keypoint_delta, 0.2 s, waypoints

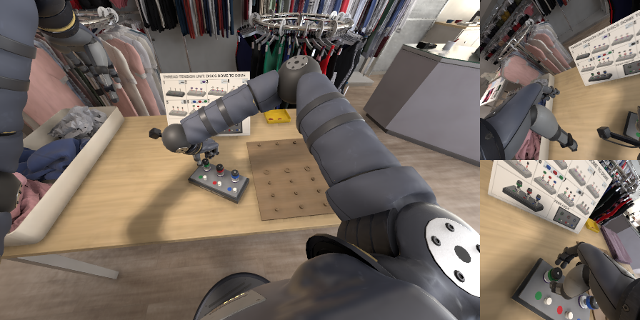R -134 457 414, 0 100 0, 36 0 93, 34, tips 15 22 124, 24 71 125, 6 71 125, -10 40 66, -21 39 60. L -305 167 391, 0 100 0, 47 0 -88, 96, tips 15 12 123, 21 -106 124, 4 -106 125, -13 -107 122, -28 -104 102. Base. Camera 544, 0 74 67, 100 0 0

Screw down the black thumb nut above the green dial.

R501499500522500501477500499t499500500i500500500m500499500r500500499l500500499 L501499500 B500500500
